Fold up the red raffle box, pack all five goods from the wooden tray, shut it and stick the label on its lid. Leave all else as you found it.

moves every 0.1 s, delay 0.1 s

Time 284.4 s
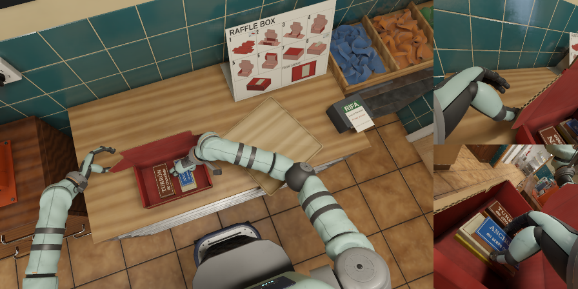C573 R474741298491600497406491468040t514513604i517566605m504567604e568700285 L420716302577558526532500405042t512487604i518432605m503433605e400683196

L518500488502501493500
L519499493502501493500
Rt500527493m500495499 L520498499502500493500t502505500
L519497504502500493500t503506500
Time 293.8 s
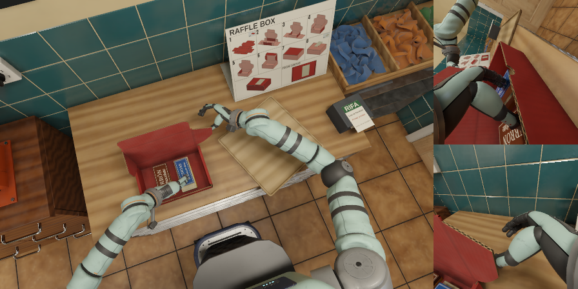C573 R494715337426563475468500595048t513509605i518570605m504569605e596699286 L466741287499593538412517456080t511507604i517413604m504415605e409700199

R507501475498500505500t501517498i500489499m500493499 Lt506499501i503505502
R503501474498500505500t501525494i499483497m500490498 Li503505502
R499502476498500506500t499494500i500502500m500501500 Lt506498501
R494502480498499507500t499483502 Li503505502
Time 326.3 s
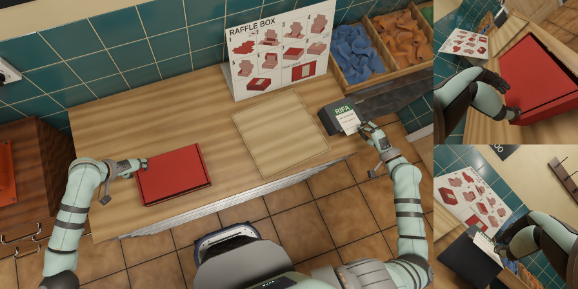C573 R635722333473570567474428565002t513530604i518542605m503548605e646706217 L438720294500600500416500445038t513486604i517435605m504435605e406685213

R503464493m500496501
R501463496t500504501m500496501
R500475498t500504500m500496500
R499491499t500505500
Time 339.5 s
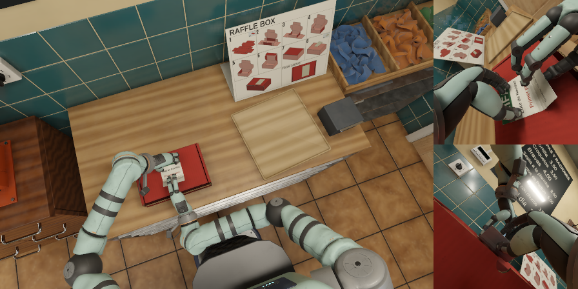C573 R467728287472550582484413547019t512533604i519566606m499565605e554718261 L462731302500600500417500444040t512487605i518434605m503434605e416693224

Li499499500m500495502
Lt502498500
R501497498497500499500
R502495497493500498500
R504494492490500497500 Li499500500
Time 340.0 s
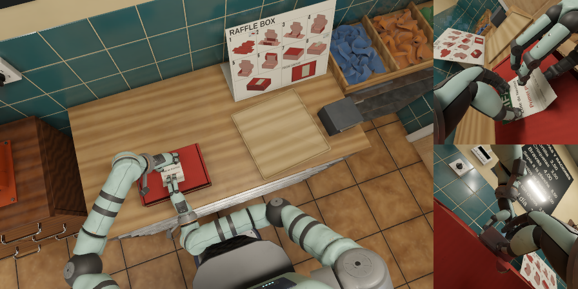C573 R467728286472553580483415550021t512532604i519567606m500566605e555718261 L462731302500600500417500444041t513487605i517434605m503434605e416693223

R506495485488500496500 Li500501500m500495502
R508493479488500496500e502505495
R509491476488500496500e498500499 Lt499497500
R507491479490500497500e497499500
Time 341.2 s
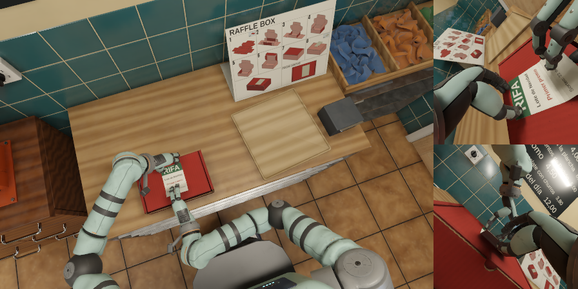C573 R471727276478573565476432569019t513535603i519567606m500566605e555719260 L462731302500600500417500444039t512486605i517435605m504432605e416693223

R502502496m502501501e499498503 Lt496500499
Rm503502501 Lm499501501
Ri499500499 Lm500501501
Rm502501500 Lt498501500m500501501
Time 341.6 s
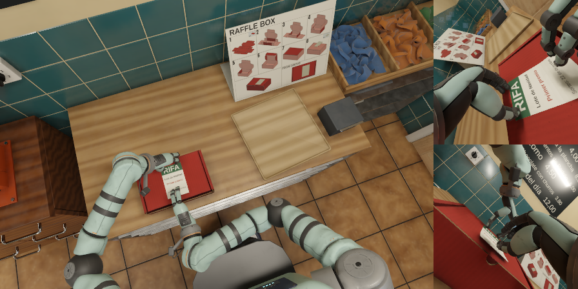C573 R471727274478573565476431569019t513536603i519567606m501567605e554718261 L462731302501600501417501444039t510486604i517435605m503433605e416693223

Lm500502501
Lt499501500
Lt500501500
R499499501 Li501499500m500502501
Lt501501501m500503501
hold
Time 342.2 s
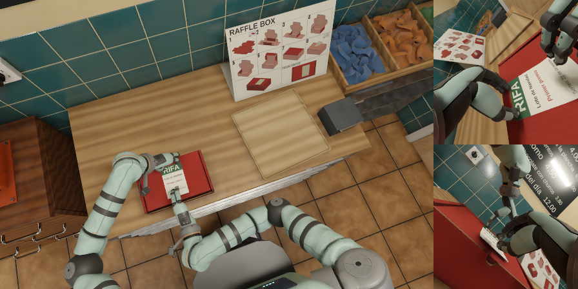C573 R471727274478573565476432569019t513536603i518567605m503568605e554718261 L462731302501600501417501444039t510486604i518435605m503433605e416694223

Lt502502501i500499500m500503501
hold
R502499498t500493502i500497501m500497500
R508497486502499501500i500492501m500491500 Lt503502500
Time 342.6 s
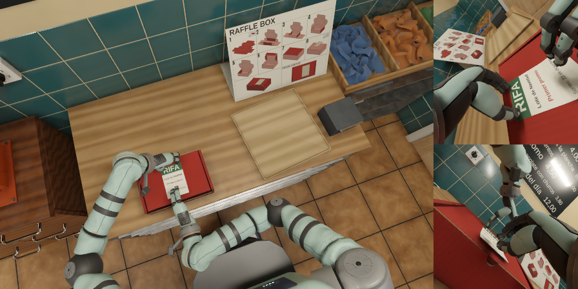C573 R471727274478573565476432569019t513536603i518567605m503568605e554718261 L462731302501600501417501444040t511486605i518434605m503434606e416693224

R513497475504499502500t500494501i500488500m500488500e507509490 Lm500503500
R512509474506500502500t500497500i500487500m500488500e505508489
R507522479507500502500t500502499i500496499m500498499 Lt504502500
R503526488505500502500t502514495i500492497m500498498
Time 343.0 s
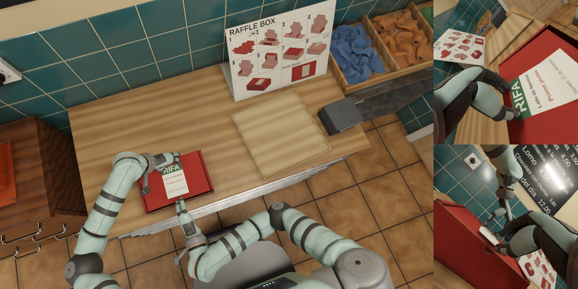C573 R476730265475568569478426564013t512529604i518555606m503555606e557722256 L462731302500600501417501444040t511487604i518434605m503434605e416693224

R501523497503500501500t500499500i500496500m500495500 Li500501500
R499517504t501506498i500493499m500496500
R498512507t502514493i499488496m500493498 L498506498
R497507508t500494501i500500501m500499500 L498505498499501501500t504501501i499501500m500504501
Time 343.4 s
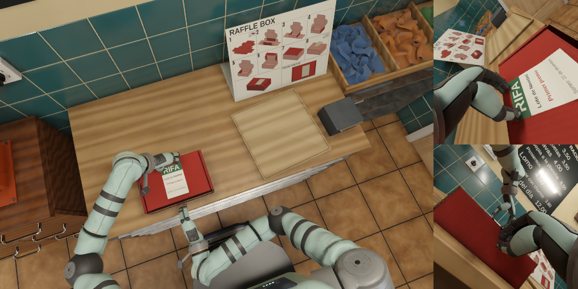C573 R476739264474564572479423560004t513534603i518550605m503552605e557722255 L462731302501600501417501444040t512487604i518434605m503434605e416693224

R497503507t500499500i500499500m500498500 L499503496499504501500
R498501505t501508497i500492497m500497500 L502503489499508501500
Rt499494503i501502501m500501502 L506503483499512501500
Rt499492503m500503503 L508503480499510500500t501500500m501501500
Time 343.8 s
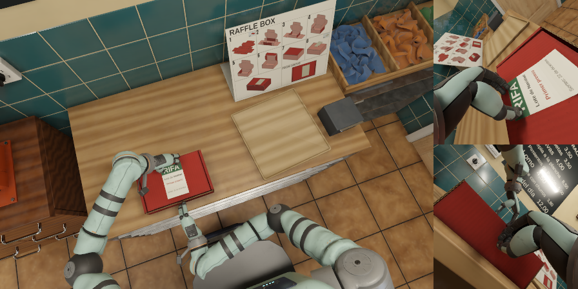C573 R474741267474564572479423561000t514537602i517546604m503547603e556721256 L463731300500600501413501450039t514488605i517435605m503437605e416693223

Rm500506503 L509504478499506500500i501500500m502500500
Rm500508504 L509504477t499500500m502500500
R501499501i500501500m500508503 L508503479t499499500m502499500
Rm500509503 L507503481i500499500m501499500
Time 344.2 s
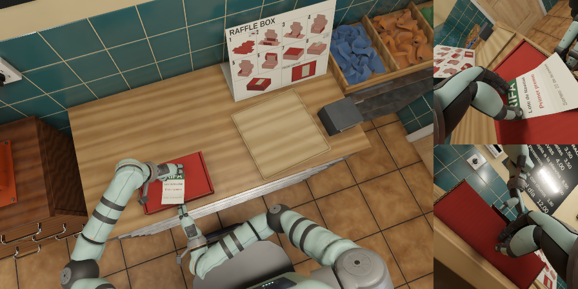C573 R474741266474564572479423561005t512530605i518549606m504546604e556721256 L466731292500600501409500459039t514488605i518435605m503437605e414694219

L506503481m501498500
Rm500511503 L509503478
L509503476m504503500
Rm499512504 L508503478t500499500m503503500
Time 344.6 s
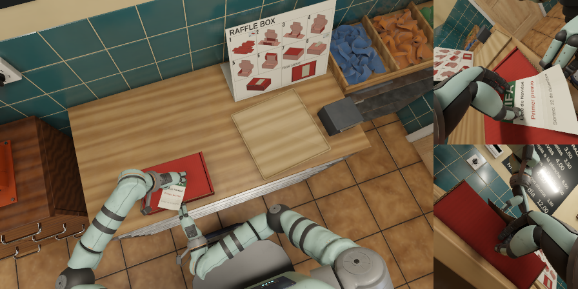C573 R474741266475564572479423561006t513529605i518550605m504546604e556721256 L469732283500600501409500458041t513487605i518435605m503432606e411695213

Rm499512504 L507504481m503507499
Rm499514504 L503504487t500493499i500504500m503507499
Rm499515504 L500503492t501481496i500512498m503514498
Lt503470491i499520496m503520497
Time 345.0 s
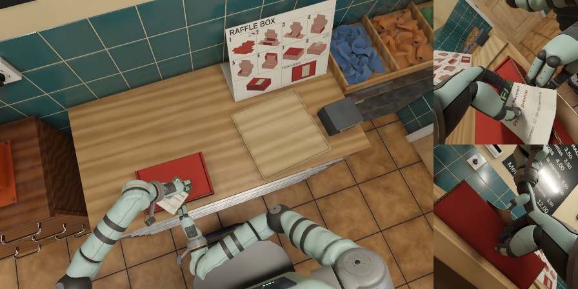C573 R474741266474564572479423561007t513529605i518550605m504547604e556721256 L471732278500600501409501458042t513484604i518436605m501422606e410695210

Rm499511503 Lt503471489i499520494m501517497
Lt501488496i500508498
Rm499504501 Lt498523506i501485503m500498502
Rm499502501 Lt498528508i501483504m500491504
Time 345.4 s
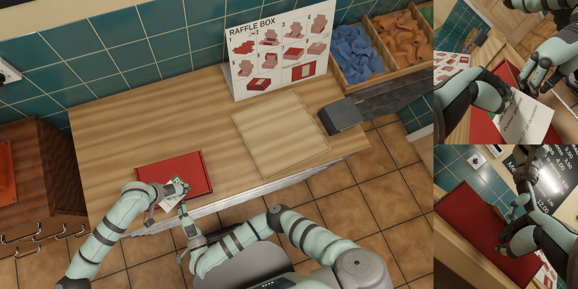C573 R474741266474564572479423561012t513529605i518550605m503557607e556721256 L471733277500600501409500459000t515458597i517451602m504442602e410695210

Rm499500500 Li501481503m500489503
Rm500498500 Lt499520503i500487501m500491502
Rm500497499 Lt500509500m500492501
Rm501496499 Lt500508500i500495500m500493502
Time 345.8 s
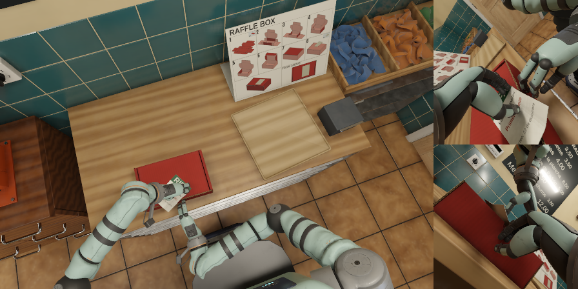C573 R474741267475564572479423561012t513529605i518550605m502557607e556721256 L471732277500600500409500459036t513483605i518433605m504436605e410695210

Rm501495498 Li500501500
L500498498500499500500t500498500i500504500m500500501
Rm500497499 L499491497500498499500t500496500m500501501
L496485493502495496500t500495500i500505500m500503500
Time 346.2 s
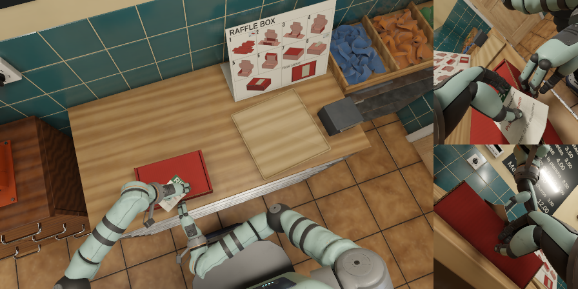C573 R474741267475564572479424561009t513529605i518550605m503551606e556721257 L471731277501600501409501458043t513489605i518432605m504433606e409694209

L492483487504490493500t500495500m500503499
R507495497499499500500 L488484483506487492500t501482496i500512498m500507498e490502462
R516490493498498499500 L488485482506487491500t500497500i500503500m500502500
R524484497495495498500 L489488482507487490500t500503500i500499500m500499500
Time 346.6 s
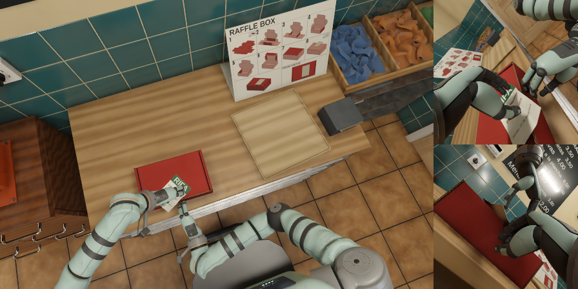C573 R476740266474566571478425562009t513529605i518550605m503550605e559722257 L467725272511599508418513445025t513477603i518440605m504439605e404694194

R531478507491492496500 L490490482508488491500
R532475514488491495500 L491493481508489491500
R526476517488491494500 L491496480509489490500
R519478519488491492500 L491497480510489491500
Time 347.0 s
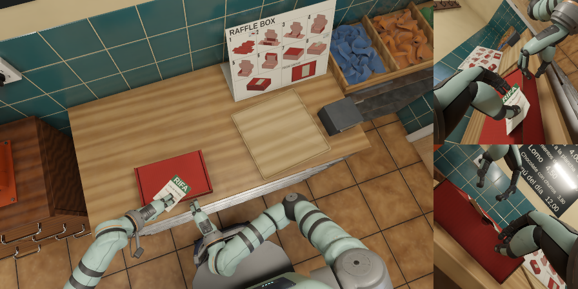C573 R489732269470577556465436569009t513529605i518550605m503550605e574717271 L462721264522595523432532434034t513484604i518437605m504437605e405695172

R514480520488492492500 L491497479511490491500
R512481521488492492500 L491497479511490491500
R512481522487492492500 L491497479510489491500e527512452
R510484516490494494500 L494498483508491493500e525510463
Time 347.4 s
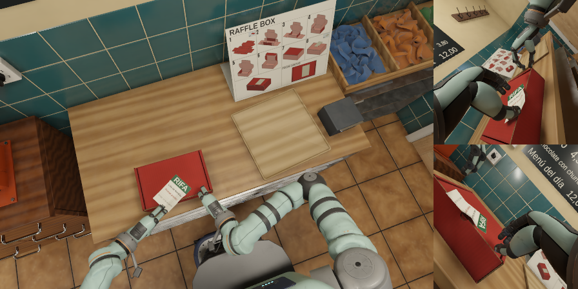C573 R494725276474588539450453573009t513529605i518550605m503550605e581708281 L458720257529587540447549431035t513484604i518436605m504437605e410697156

R505492507495497497500 L498499492
hold
R500499500 L500499500
hold
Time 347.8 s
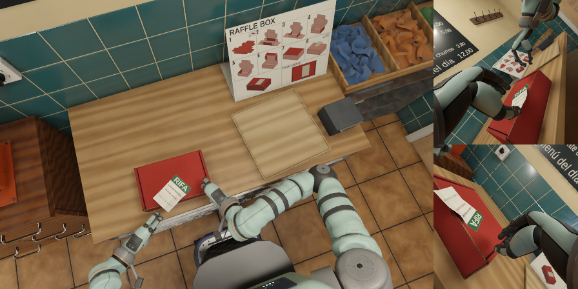C573 R496721280477593529444463574009t513529605i518550605m503550605e585703285 L457719253531582548456557431035t513484604i518436605m504437605e416699146

R498499504497501498500t500495500i500505500m500505500 L500502501502502499500t500499500
R492500514491501493500t500489500i500511500m500510500 L498507504505505497500t501490498i500506499m500503499
R487501521487501490500t500485500i500515500m500514500 L496510507507507495500t500498500i500502500m500502500
R485500523486500489500 L496511509507508494500t500492499i500505499m500503500
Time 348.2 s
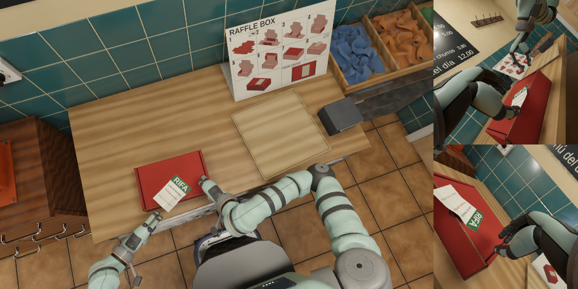C573 R494722283482596523443471576017t513525605i518554605m503554605e583701286 L456721254535580550454561435032t513482604i518437605m504437605e418702147

R486503521486500490500e480505495 L499513511507507495500t501483496i499512498m500507499
R488510518488501492500e481521483 L504517513506506496500t499503501i500499501m500500501
R493517511492501494500e486523481 L509516513504504497500i500496501
R499522504e496520484 L512511513
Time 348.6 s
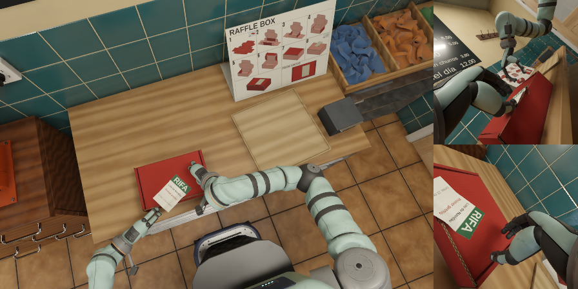C573 R487726293499600501441499581039t512513605i518566605m503565605e573705282 L456729260548570553454572448018t513473603i517444605m504441605e427716155

R502518500 L512506512t500506501
R502508499 L511501510
L509499509
R501504499m501501500 L507499509
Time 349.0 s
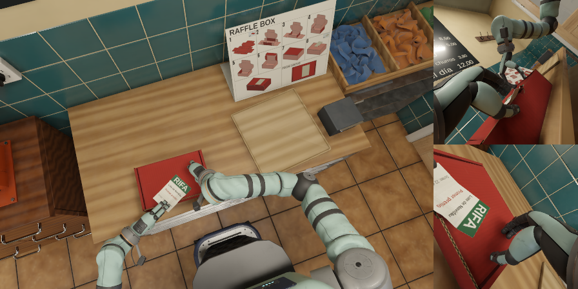C573 R487731293499600500441499581039t512513605i518566605m503565605e573709279 L461731265548569553454572449030t513482605i518439605m504439606e427719160

L506499507
hold
hold
Rm500502501
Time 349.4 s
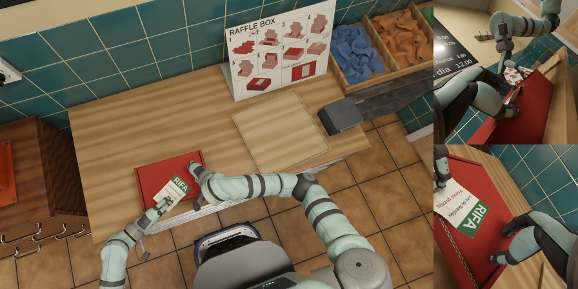C573 R487731293499600501441499581039t512513605i518565605m504565605e573709279 L463731268548569553454572448031t513482605i518439605m504439606e427719162

Ri500500501
L501498500t500493500i500505500m500506500
L501497500
Li500505500m500506500
L500497500t500495500i500505500m500506500
L500497500t500495500i500505500m500506500
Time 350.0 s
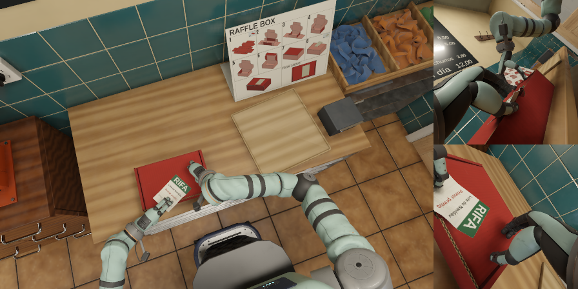C573 R487731293499600501441499581039t512513605i518565606m504565605e573709279 L463731268548569553454572448020t513476605i518443605m504444606e427719162

L501497500t500495500i500505500m500506500
Ri500501500m499502501 Lt500495500i500505500m500506499
Lt500495500i500505500m500506499
Lt500495500i500505500m500506500
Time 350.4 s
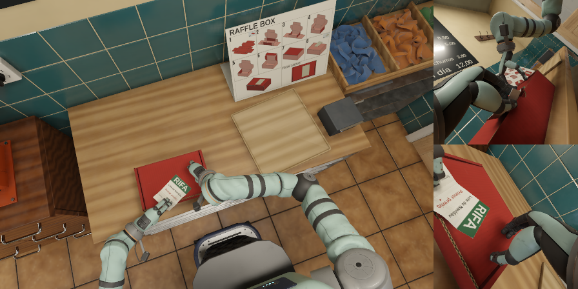C573 R487731293499600501441499581039t512513605i518565606m504565605e573709279 L463730268548569553454572448008t513471605i518449605m504451606e427719162

Lt500495500i500506500m500505500
Lt500495500i500506500
Rm500502501 Lt500496499i500503499m500501499
Lt501489495i500507496m500503498
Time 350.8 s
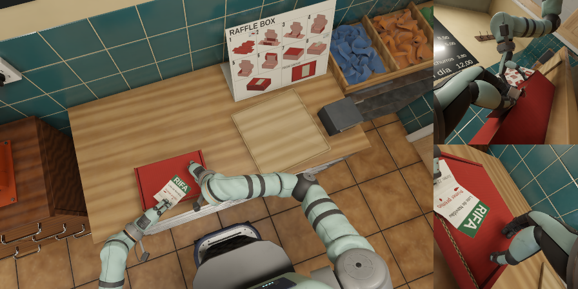C573 R487731293499600501441499581040t512513605i517565605m503565605e573709279 L463730268548569553454572448000t513467606i518453607m504457606e427719162

L502498501t502482491i499511494m500505497
L502495502i499510495
L503492502t501487494i499506497
Ri501501500 L504491503t501488495
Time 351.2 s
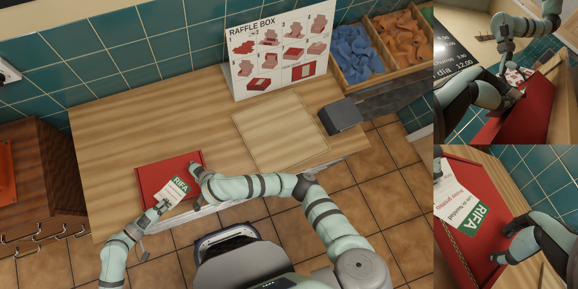C573 R487731293499600501441499581040t512513605i517565605m503565605e573709279 L463729268548569553454572448000t513465604i518456604m503457605e426719162

L504491504
L505491505
L504492504
hold
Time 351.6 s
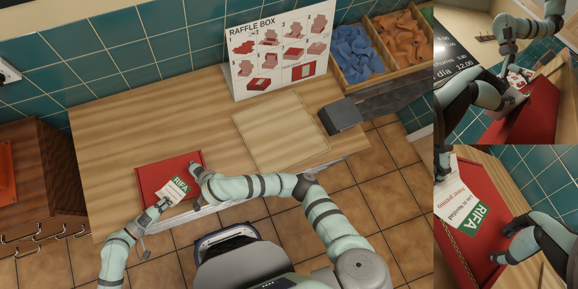C573 R487731293499600501441499581040t512513605i518566605m503566605e573709279 L465726270548570553453572448000t513464603i517455604m503457605e424717165

Lt501487495i500508497m501506497
L501499501t501489496i500507498
hold
Ri501500500 L502496502i499507497
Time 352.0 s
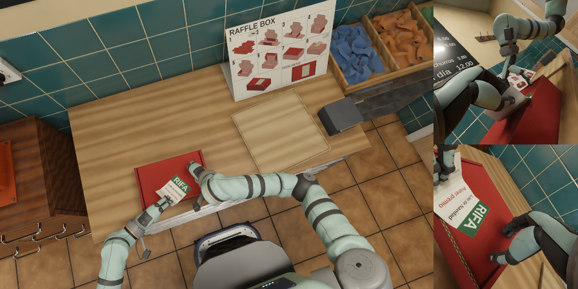C573 R487731293499600501441499581040t512513605i518566605m503566605e573709279 L465725270548570553454572448000t513464604i518455605m504457605e424717165

L505491505t501486494i499508496
L507487508t501485494i499509496m500507496
L508485509t502483492i499511495m500508495
L508485508t501483493
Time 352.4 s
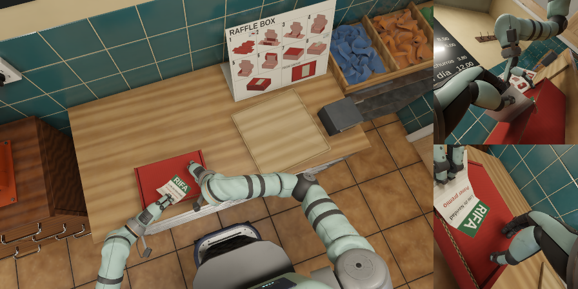C573 R487731293499600501441499581040t512513605i518566605m503566605e573709279 L467721272548570553454572448000t513463603i518456605m504457605e421716169

Rm500502502 L507485507t501491496i499507497m500505497
L507486506t501492497m501503499
Ri500501501 L506487505i500508497
L504490503m501501500
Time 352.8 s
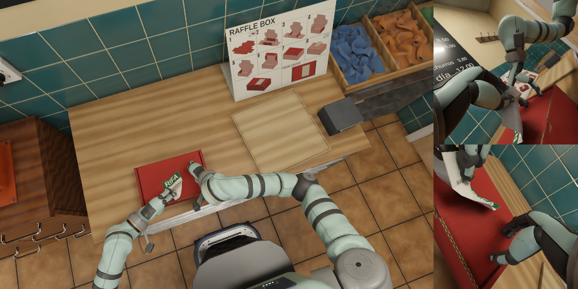C573 R487731293499600501441499581039t512513605i518565605m504565605e573709279 L469716275548570553454572448000t513462603i517455605m503460603e419714172

hold
Ri499501500 L502498500
hold
L501498500
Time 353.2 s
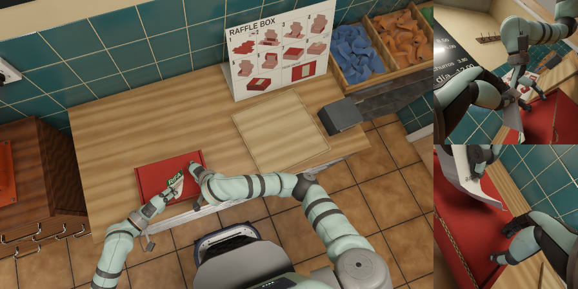C573 R487731293499600501441499581039t512513605i518565606m503565605e573709279 L470714276548570553454572448000t514463603i518455605m504460604e418713174

L500495500
Rm500503501 L500488499
L499482498
L498479497
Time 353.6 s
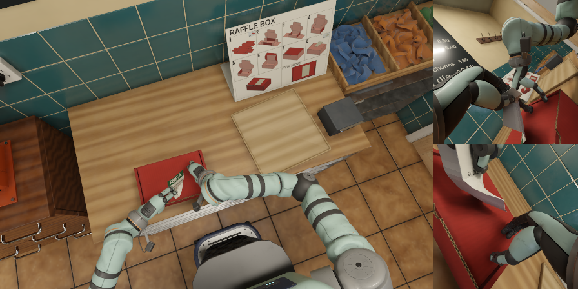C573 R487731293499600501441499580039t512513605i518565605m503565605e573709279 L470710276548570553454572448000t514463603i518455605m504460604e415711174

L498477496
L497476494
L497481495
L499491498
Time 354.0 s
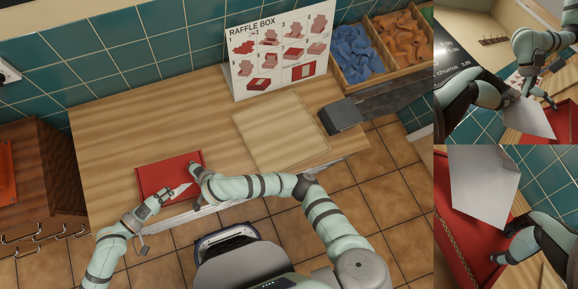C573 R487731293499600501441499580040t512513605i518565605m503565605e573709279 L468702274548570553454572448000t514463603i518455605m504460604e411706174

hold
hold
hold
hold
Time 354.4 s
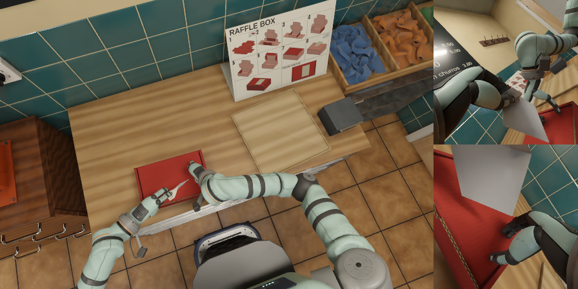C573 R487731293499600501441499581040t512513605i518566605m503565605e573709279 L468700273548569553454572448000t514463603i518455605m504460604e410705174

hold
L501499501
hold
hold
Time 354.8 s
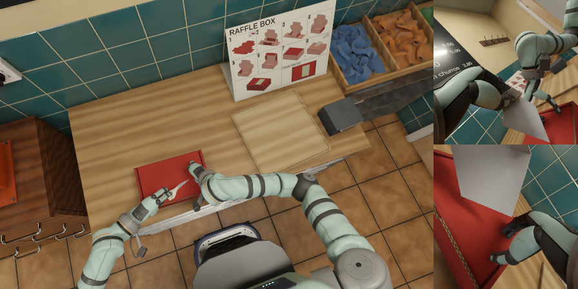C573 R487731293499600501441499581040t512513605i518566605m503565605e573709279 L468700274548569553454572448000t514463603i518455605m504460604e410705174

Rm501503502 Lt500491497i499509496
hold
Lm500495500
hold
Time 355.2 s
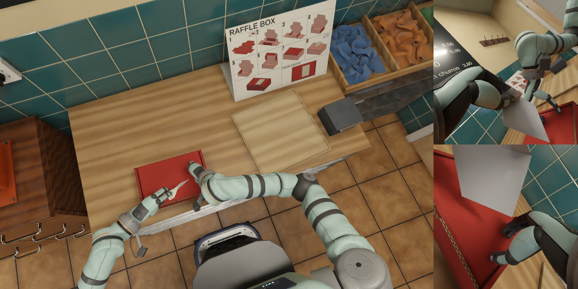C573 R487731293499600501441499581040t512513605i518566605m504565605e573709279 L468700274548569553454572448000t513462604i519456605m504459604e410705174

Lm501495500
Lt501492497m501495500
Lt501493497m501495500
Rm500504501 Lm501494500
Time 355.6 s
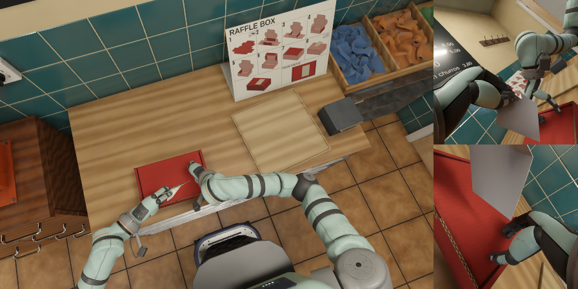C573 R487731293499600501441499581040t512513605i518565605m504565605e573709279 L468700274548569553454572448000t512461603i519456605m505452604e410705174

Ri501500500 Lt502494497i498507497m500493501
Lm499497502
Lm498498502
Lm499500501
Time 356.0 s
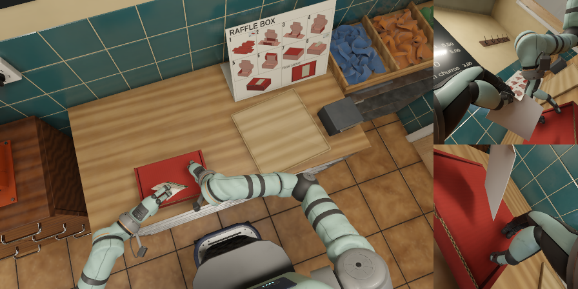C573 R487731293499600501441499581040t512513605i518566605m504565605e573709279 L468700274548569553454572448000t510461602i517456604m505446606e410705174

Lm500501500
hold
hold
R502495500t500506500i500494500m500496501
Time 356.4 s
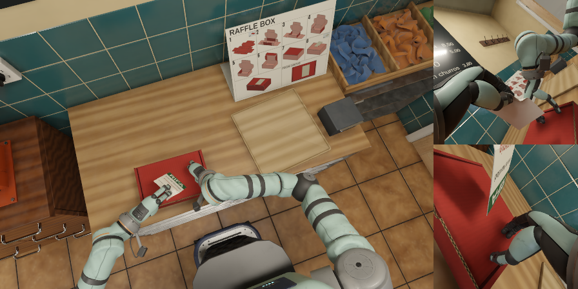C573 R487731293499600501441499581040t512513605i518566605m504565605e573709279 L468700274548569553454572448000t510461602i517456604m504446606e410705174

R502486504498501499500t500511500i500489500m500489500
R502481519496505498500t501509499i499495500m500496499e492490506
R504482530494508496500t502522494i499487497m500492497e488491503 Le498496500
R503489520496505497500t500502500i500497500m500496500e491494502 Le488481500
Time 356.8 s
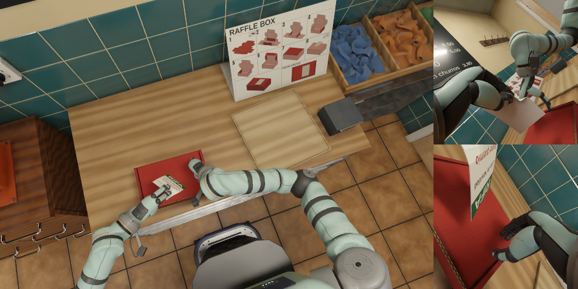C573 R488726299502600496445504583024t513522604i518558605m504559605e570705282 L468700274548569553454572448000t510461602i517456604m504446606e410704174

R502495506499502499500t500505499i500495499m500497500 Le479467502
Rt501513495i500489497m500494499 Le479463503
Rt500498501i500501500m499500500 Le484466505
Rt501508498i500495499m500496499 Le488472505
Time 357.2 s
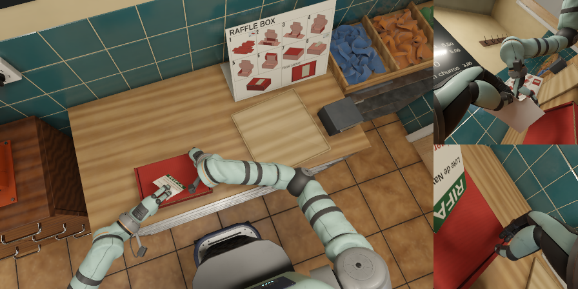C573 R488724303504600493448508585009t513531602i517551604m504555605e569704282 L468700274548569553454572448000t510461602i517456604m504447606e403692174

R502499500t499489503i500507502m500501501 Le491477505
R502494514497504499500e494497501 L503500502501495499500
R503489530494508497500e486489503 L505502506502488498500
R503491524496507497500e489490503 L504502508503484498500e491461523
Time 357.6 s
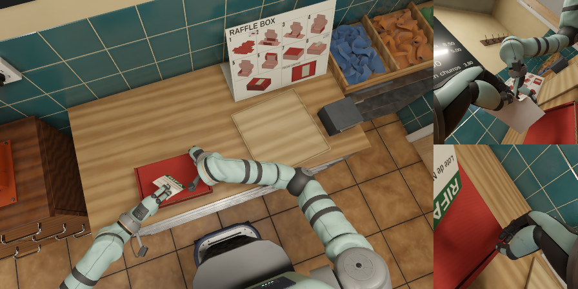C573 R488723305504600492450509586011t513529603i517552604m504553605e568704283 L468700274547569555456573447000t510461602i517456604m504447606e399681177

R502495510499503499500t500498501 L502501508503483498500e496478521
L503503507502483498500e500497519
L504503507502483498500
L504503507503483498500
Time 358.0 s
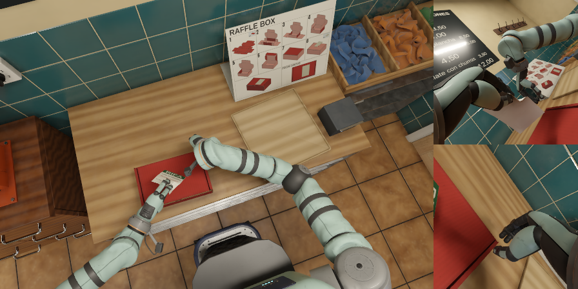C573 R489721312506599487456514589017t513524604i517554605m504554605e565701283 L468702279532564570475576441000t510461602i517457604m504447606e397672188

L504503508503483499500
L504503509502483498500
L504503509502483498500
L504503509503483498500
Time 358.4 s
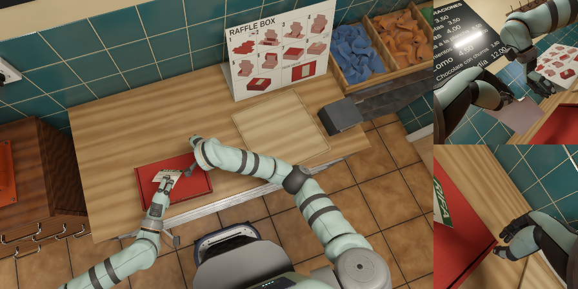C573 R489721312506599487456514589017t513524605i517554605m504554605e565701283 L469704283517561577491579439000t510461602i517457604m504447606e399681193

L504502509503483498500
L504502509503482498500
L504502509503482498500
L504502509503483498500
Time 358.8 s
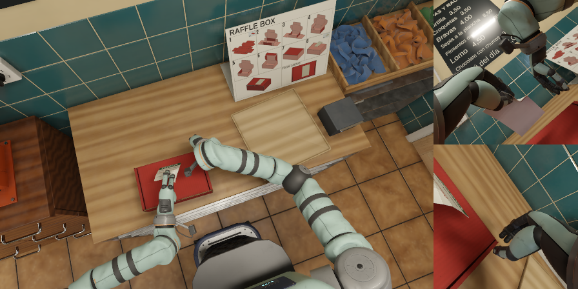C573 R489721312506599487456514589017t513524605i517554605m504554605e565701283 L469706287498558581509581442000t510461602i517457604m504447606e407696201

L504502509503483498500
L503500506503488499500
hold
hold
